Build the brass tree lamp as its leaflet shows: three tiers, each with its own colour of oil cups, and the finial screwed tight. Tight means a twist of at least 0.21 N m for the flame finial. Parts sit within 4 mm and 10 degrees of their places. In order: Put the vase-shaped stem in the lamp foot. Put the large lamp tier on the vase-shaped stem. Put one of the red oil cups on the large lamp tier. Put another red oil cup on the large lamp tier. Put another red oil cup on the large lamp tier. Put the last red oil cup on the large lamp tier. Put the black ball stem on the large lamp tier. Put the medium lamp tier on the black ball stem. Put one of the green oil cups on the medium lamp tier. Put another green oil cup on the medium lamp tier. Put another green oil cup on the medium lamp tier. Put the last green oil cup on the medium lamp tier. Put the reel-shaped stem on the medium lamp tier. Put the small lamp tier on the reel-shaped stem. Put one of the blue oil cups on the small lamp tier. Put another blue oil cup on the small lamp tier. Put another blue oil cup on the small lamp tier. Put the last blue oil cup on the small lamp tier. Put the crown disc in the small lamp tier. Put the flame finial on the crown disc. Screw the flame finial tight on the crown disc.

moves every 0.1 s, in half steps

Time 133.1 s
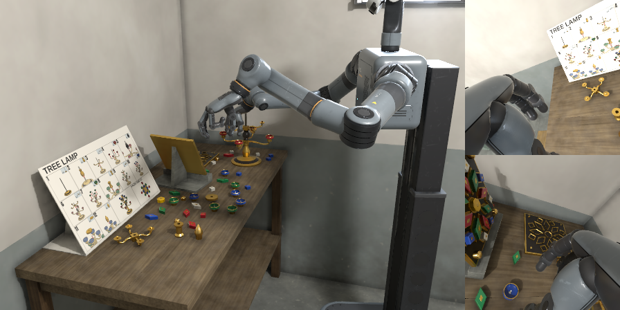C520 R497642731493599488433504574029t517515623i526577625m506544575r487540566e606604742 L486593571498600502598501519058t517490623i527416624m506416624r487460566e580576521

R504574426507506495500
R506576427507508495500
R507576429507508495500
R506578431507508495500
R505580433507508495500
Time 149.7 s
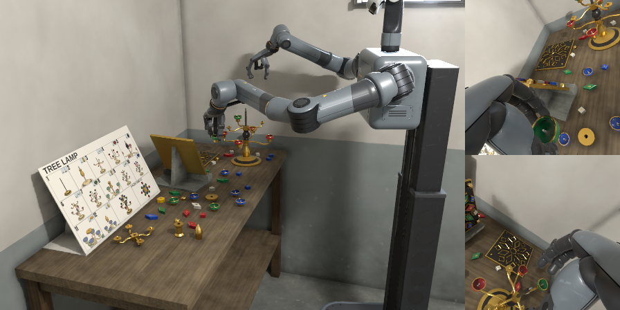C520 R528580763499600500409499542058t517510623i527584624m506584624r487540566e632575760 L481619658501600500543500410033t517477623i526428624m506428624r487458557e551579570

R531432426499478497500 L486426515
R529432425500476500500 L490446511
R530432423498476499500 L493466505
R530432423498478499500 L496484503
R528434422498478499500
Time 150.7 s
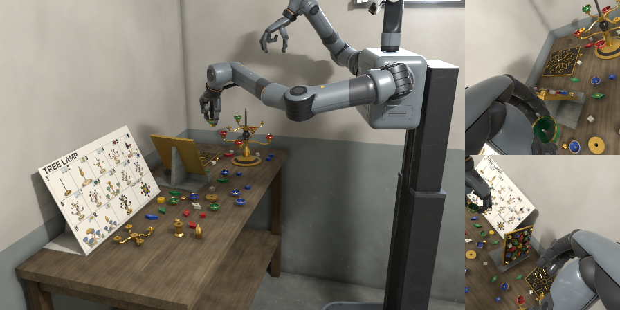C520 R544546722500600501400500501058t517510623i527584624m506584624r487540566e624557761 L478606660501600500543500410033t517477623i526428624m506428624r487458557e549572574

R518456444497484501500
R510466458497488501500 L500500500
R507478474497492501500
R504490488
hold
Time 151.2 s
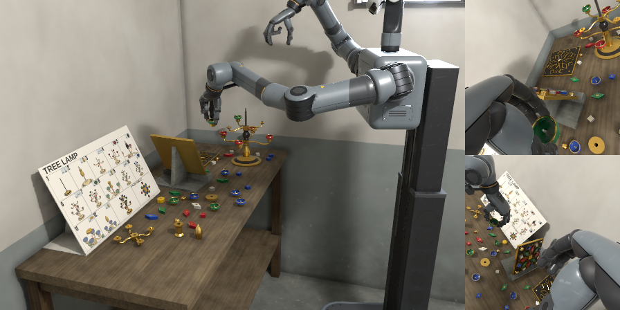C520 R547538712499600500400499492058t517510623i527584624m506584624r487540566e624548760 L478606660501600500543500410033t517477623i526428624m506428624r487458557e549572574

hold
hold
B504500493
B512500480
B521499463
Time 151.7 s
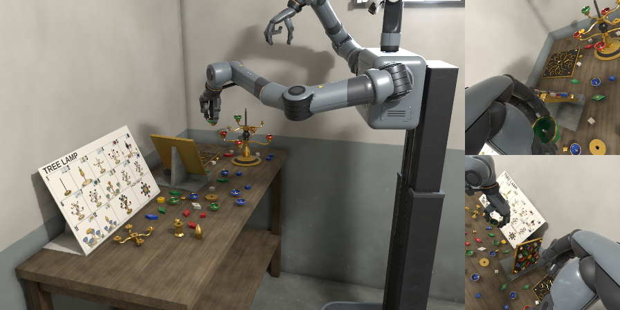C520 R547538714499600500400499494058t517510623i527584624m506584624r487540566e625548761 L477605664500600500541500409033t517477623i526428624m506428624r487458557e545572577

R492504507 L494504508498502499500 B529499450
R492504512 B535498440
B540498433
B542497429
R504500500 L504498502 B542497430
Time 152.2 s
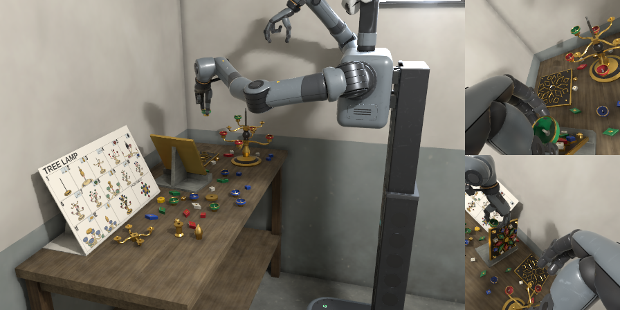C520 R548538739499600500401499517058t517510623i527584624m506584624r487540566e636549766 L469606706501600499519499402033t517477623i526428624m506428624r487458557e516572605

B540497433
B536498441
L501498498 B530498452
R502498496 L502498496502500501500 B522499464
L502496492 B513499479
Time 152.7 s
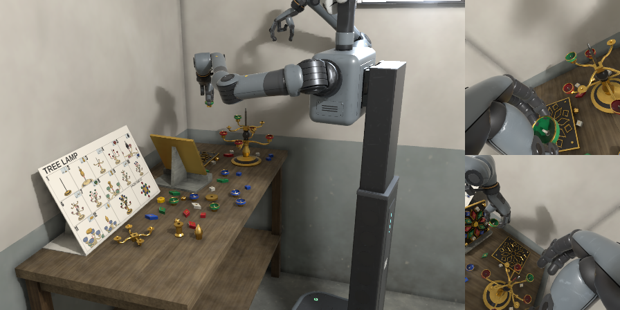C520 R555539761499600499407500537058t517510623i527584624m506584624r487540566e646549768 L471607745500600499498499400033t517477623i526428624m506428624r487458557e496572636

B505500492
R504496488 B501500490
L502496492 B499500476
R503498499 L502498501 B499500459
B500500445
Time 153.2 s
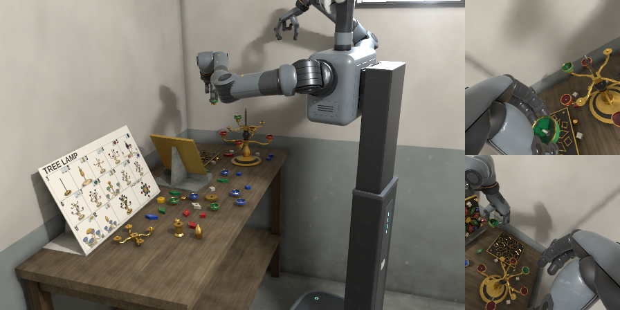C520 R563538763499600500410499544058t517510623i527584624m506584624r487540566e654548765 L477606753500600500491500400033t517477623i526428624m506428624r487458557e495572644

R506502510 L506500510 B501500435
R506502505 L506500505 B500500430
B500500428
B500500429
B500500432
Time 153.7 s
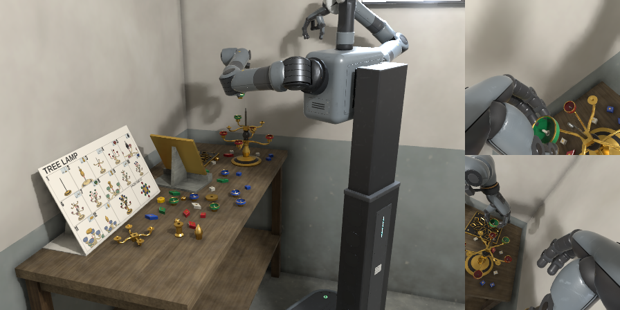C520 R596538772499600500424499565058t517510623i527584624m506584624r487540566e684549750 L511606785500600500465500406033t517477623i526428624m506428624r487458557e498572674

B500500439
B500500449
B500500463
R496500500 L496500498 B500500477
R493498496 L493500496
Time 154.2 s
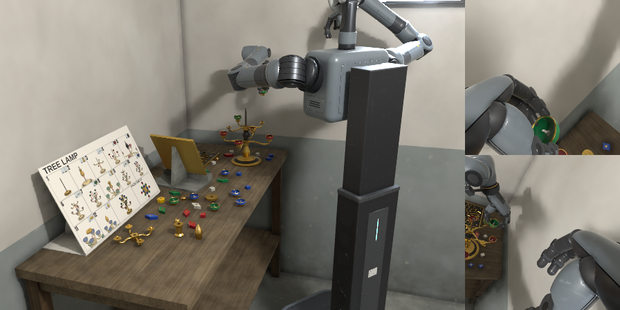C520 R618538772499600500437499577058t517510623i527584624m506584624r487540566e701549735 L537606799500600500450500414033t517477623i526428624m506428624r487458557e505572692

L491500495
hold
R497500501
hold
hold
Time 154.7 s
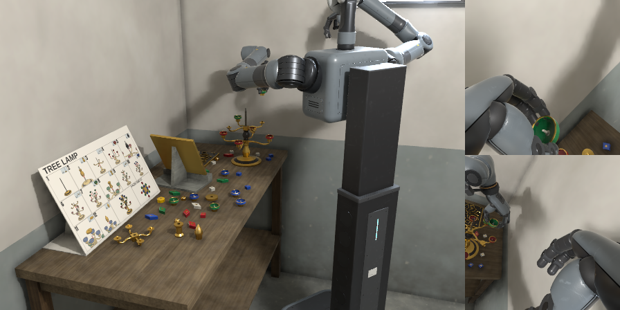C520 R617538772499600500437499577058t517510623i527584624m506584624r487540566e701548735 L536606799500600500450500414033t517477623i526428624m506428624r487458557e505572692

hold
hold
hold
hold
L498520499
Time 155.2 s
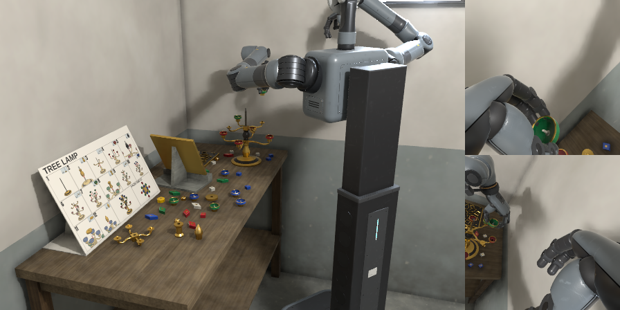C520 R617538772499600500437499577058t517510623i527584624m506584624r487540566e701548735 L536606799500600500450500414033t517477623i526428624m506428624r487458557e505572692

L498542499
L496566498500498500500
L493578496
L493584496500498500500
L495576497
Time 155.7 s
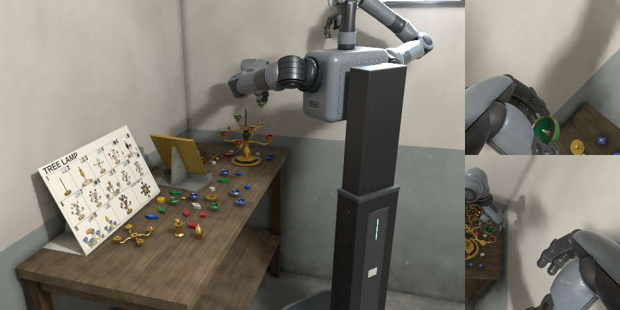C520 R617538772499600500437499577058t517510623i527584624m506584624r487540566e701548735 L535624798500600500451500413033t517477623i526428624m506428624r487458557e506580690

L496560498
L498540499
L501520498
Lt503483496r500499500
hold
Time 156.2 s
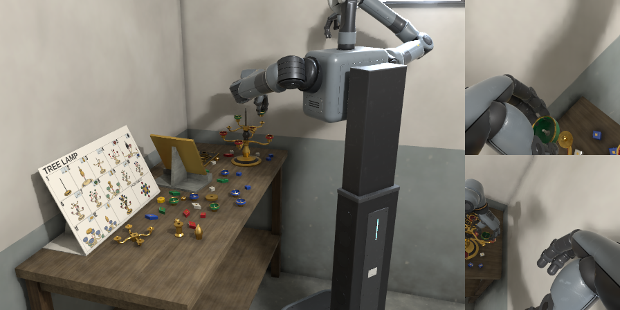C520 R617538772499600500437499577058t517510623i527584624m506584624r487540566e701548735 L534633798500600500451500413033t517477623i526428624m506428624r487458557e507584689

L498500499
hold
hold
L503508499501498498500
L506520496502498496500
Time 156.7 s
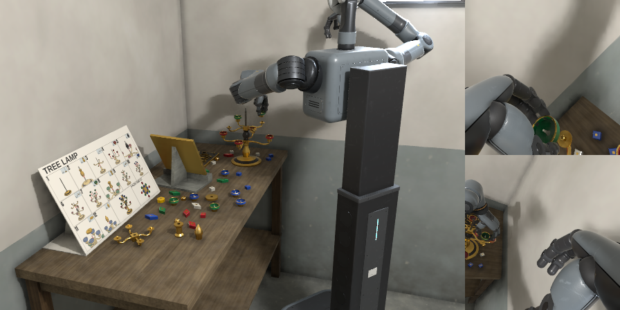C520 R617538772499600500437499577058t517510623i527584624m506584624r487540566e701548735 L534635798501600500452501412033t518477623i526428624m506428624r486457557e507585689

L507526495500500496500
L505526496
L503522499501500498500
L502518501
L502516501
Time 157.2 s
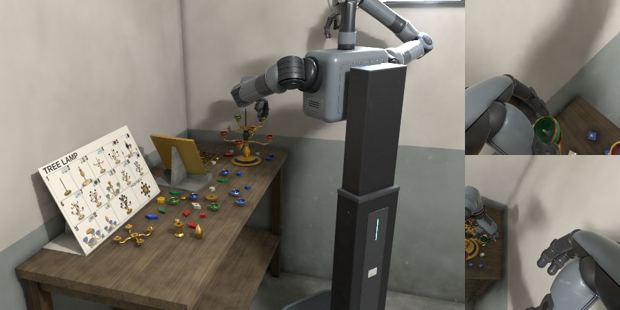C520 R617538772499600500437499577058t517510623i527584624m506584624r487540566e701548735 L535641798503600501452502413033t518477623i526428624m506428624r486457557e509588688

L501512498
L501506498
L498502499
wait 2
L500500500t501487498i499508499m500505499
L500498500t500496500i500503500m500502500
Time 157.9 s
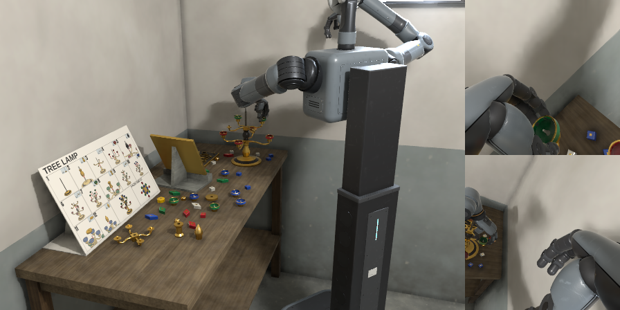C520 R617538772499600500437499577058t517510623i527584624m506584624r487540566e701548735 L535642798503600501452502413033t517477623i526428625m506428624r486457557e509589688

Lt500501500i500499500m500499500
Lt500501500i500499500m500499500
Lt500501500i500498500m500498500
Lt500502500i500498500m500498500
Lt500506500i501494500m500494500r500501501
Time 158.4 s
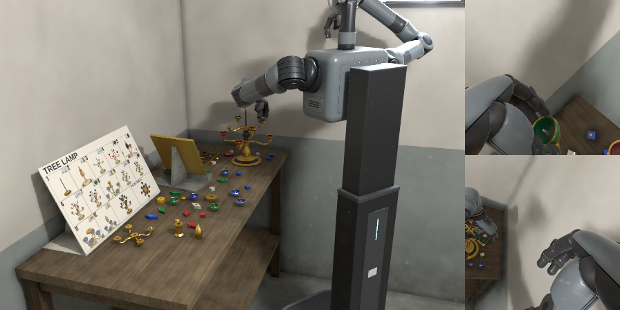C520 R617538772499600500437499577058t517510623i527584624m506584624r487540566e701548735 L535642798503600501452502413039t517480624i526425625m506425624r486457557e509589688

Lt500510500i501491500m500490500r500501505
Lt500509500m500492500r500503506
Lr500502506
Lr500501505
L500492500
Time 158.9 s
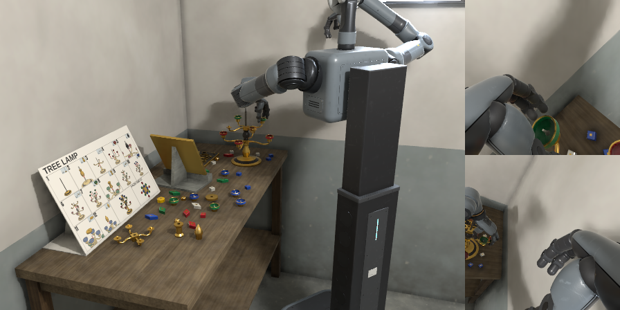C520 R617538772499600500437499577058t517510623i527584624m506584624r487540566e701548735 L535642798503600501452502413057t517490624i527417625m506417624r487460565e509589688

L500474500r500500502e488484501
L497454492500502500500
L492442471500508500500r500500501
L483448449500512500500
L475470422500516500500
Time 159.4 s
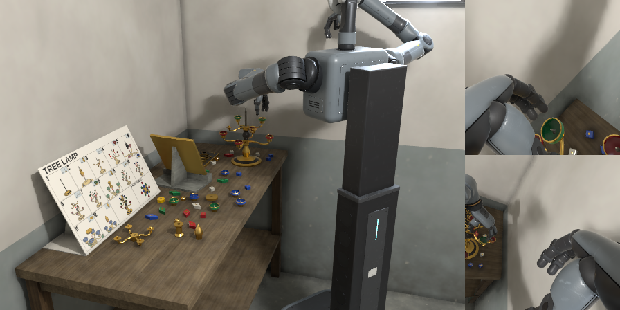C520 R617538772499600500437499577058t517510623i527584624m506584624r487540566e701548735 L533630790503600501446502416058t517490624i527416625m506416624r487460567e501585684

L471492404500518500500
L469510399497518501500
L469518399497518501500
L471524400498518499500
L472526400498518499500
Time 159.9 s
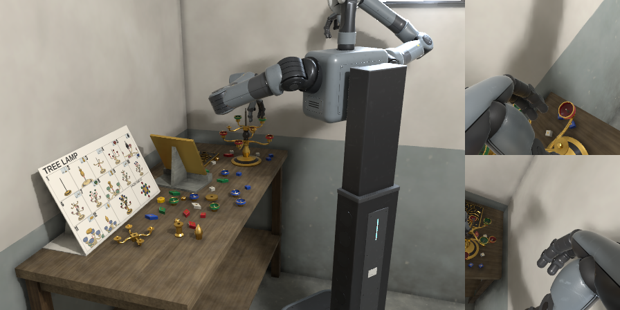C520 R617538772499600500437499577058t517510623i527584624m506584624r487540566e701548735 L525634763502600501433502426058t517490624i527416625m506416624r487460567e488588661

L472528400497518501500
L471528400497518501500
L468528400498518499500e478482415
L470530401498518499500
L469530403498518499500
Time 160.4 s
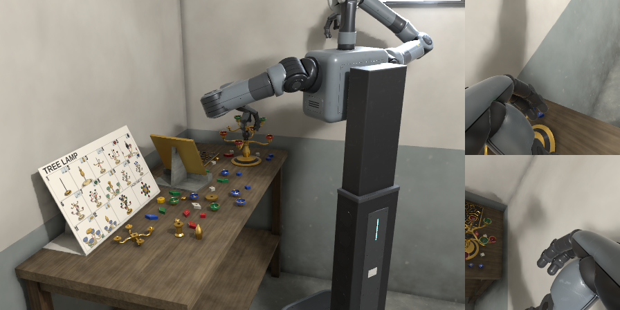C520 R617538772499600500437499577058t517510623i527584624m506584624r487540566e701548735 L516641736502600501422502438058t517490624i527416625m506416624r487460567e481586638

L467532402497518501500
L466534404499518502500
L465536406500518500500
L463536405498520499500
L462536407497518501500
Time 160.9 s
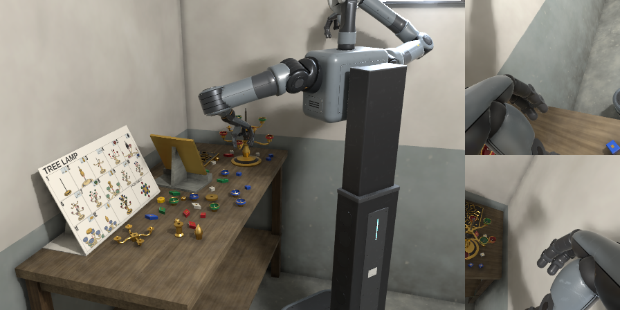C520 R617538772499600500437499577058t517510623i527584624m506584624r487540566e701548735 L507650710501600501412501452058t517490624i527416625m506416624r487460567e481579618

L462538408497518501500
L463540409498518499500
L460540412498518499500
L460542412497518501500
L459542414499518502500
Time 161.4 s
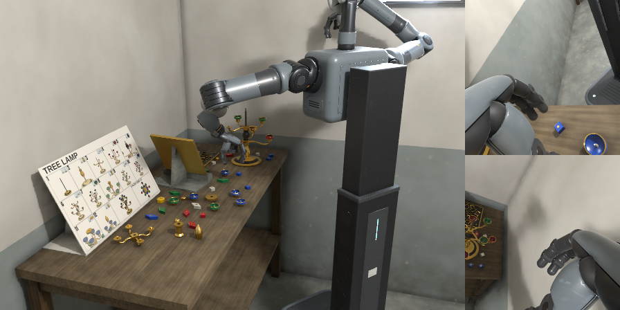C520 R617538772499600500437499577058t517510623i527584624m506584624r487540566e701548735 L496661686501600500406501467058t517490624i527416625m506416624r487460567e483571606

L459544414500518500500
L456544415498518499500
L456546415497518501500e505490487
L455546416499516502500
L457544422499516502500
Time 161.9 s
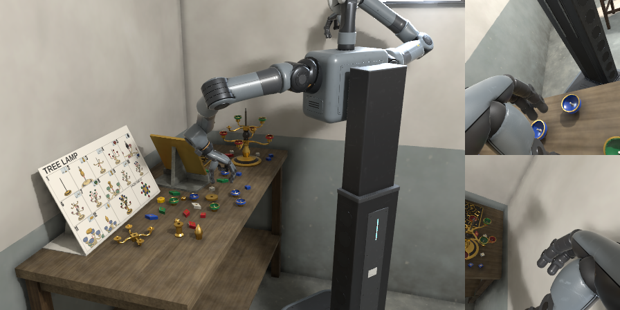C520 R617538772499600500437499577058t517510623i527584624m506584624r487540566e701548735 L484673663501600501402501482058t517490624i527416625m506416624r487460567e485569601

L460542430499516502500
L467536442497512501500
L476526459498508499500
L485516472500506500500
L494508486
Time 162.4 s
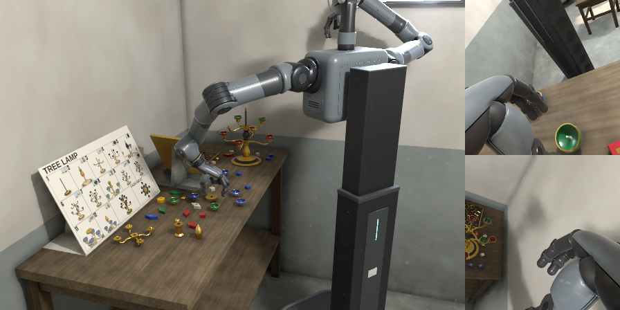C520 R617538772499600500437499577058t517510623i527584624m506584624r487540566e701548735 L477681651501600501400501491058t517490624i527416625m506416624r487460567e486572599

L499502497
hold
hold
L500510496
L500520491
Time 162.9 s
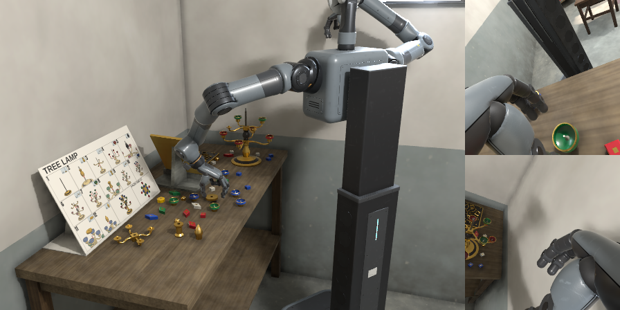C520 R617538772499600500437499577058t517510623i527584624m506584624r487540566e701548735 L477683650500600500400500491058t517490624i527416625m506416624r487460567e486573599

L502530487499500502500
L502536487t500497500i500503500m500502500
L502536492t500491500i499508500m500508500
L502528496t500488500i499512500m500512500
L501520498t500489500i499511500m500512500
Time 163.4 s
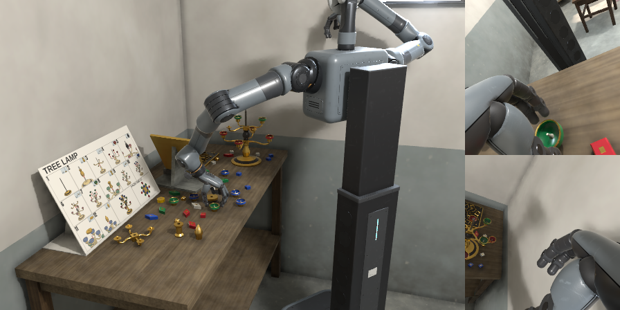C520 R617538772499600500437499577058t517510623i527584624m506584624r487540566e701548735 L477691648500600500400500492039t517481624i526426625m506426624r487460567e487579600

L498514499t500498500i500501500m500501500
L500508500t500493498i500503499m500502499r500500498
Lt501485497i499507498m500505498r500500497
Lt501482496i499509498m500508498r500500497
Li499509498r500500497
Lt502482496i499511498m500509498r500500497
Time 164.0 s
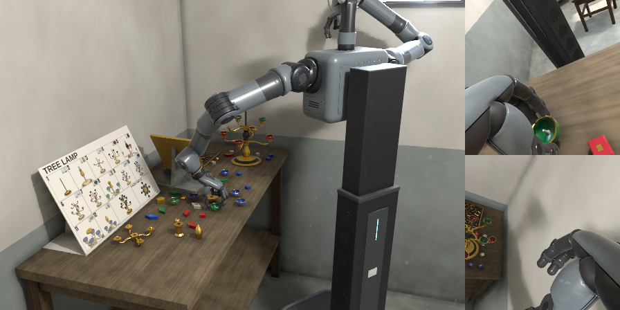C520 R617538772499600500437499577058t517510623i527584624m506584624r487540566e701548735 L477693648500600500400500492033t517478623i526428624m506428624r487460563e488581600

Lr500500497
Lr500500497
hold
Lr500499497
hold
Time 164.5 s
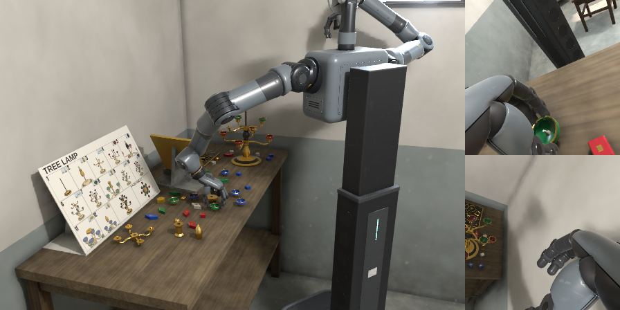C520 R617538772499600500437499577058t517510623i527584624m506584624r487540566e701548735 L477692648500600500400500492033t517478623i526428624m506429624r487460559e488581600

L500496500
L500480500r500499499
L502462505
L510452528
L522450554
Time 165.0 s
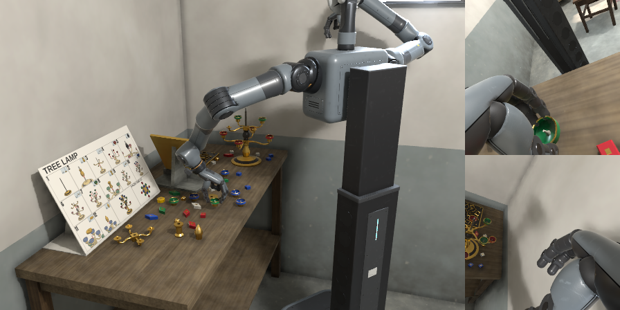C520 R617538772499600500437499577058t517510623i527584624m506584624r487540566e701548735 L478686651499600500400499491033t517478623i526428624m506429624r487458557e487576599

L530452578
L533456589e489502526
L536458592e486504531
L536458592e489512530
L537458591
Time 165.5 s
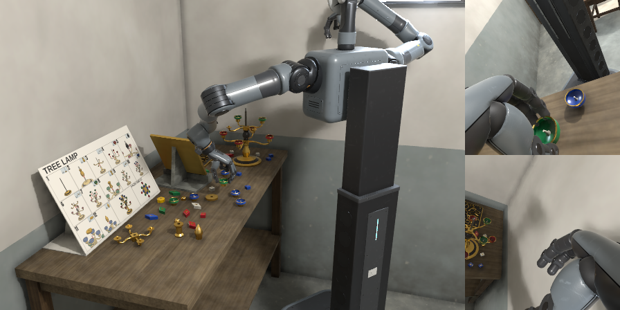C520 R617538772499600500437499577058t517510623i527584624m506584624r487540566e701548735 L487673674500600499400499492033t517478623i526428624m506429624r487458557e484576606

L536458592
L537460591
L534458592
L534458592
L536458592
